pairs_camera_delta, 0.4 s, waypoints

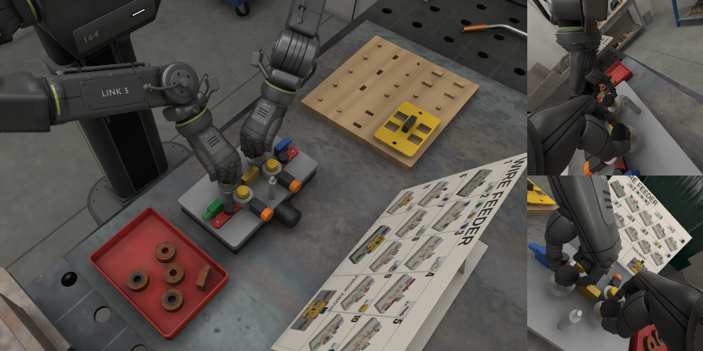R -71 -1 831, 0 57 82, 73 57 -39, 15, tips 12 21 104, 13 58 105, 6 37 54, -8 34 48, -18 34 43. L -14 -54 866, 2 56 83, 61 -66 43, 14, tips 15 -20 104, 12 -57 105, 6 -37 53, -8 -35 48, -18 -34 43. Base. Camera 778, 0 -58 -82

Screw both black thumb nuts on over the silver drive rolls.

R: position x=+0 y=-1 z=-2 rotation rx=-0.7 ry=+13.8 rz=+19.5 grip=-14 thumb thumb_x=+3 thumb_y=+20 thumb_z=-6 index index_x=+3 index_y=-20 index_z=-7 middle middle_x=+0 middle_y=+1 middle_z=-1 ring ring_x=-1 ring_y=+1 ring_z=-1 little little_x=+0 little_y=+2 little_z=+0 | L: position x=+1 y=+0 z=+0 rotation rx=-0.5 ry=+13.0 rz=+21.0 grip=-14 thumb thumb_x=-2 thumb_y=-19 thumb_z=-6 index index_x=+4 index_y=+22 index_z=-7 middle middle_x=+0 middle_y=-1 middle_z=-1 ring ring_x=+0 ring_y=+0 ring_z=-1 little little_x=+0 little_y=+0 little_z=+1 | base forward=+0 left=+0 turn_left=+0.0
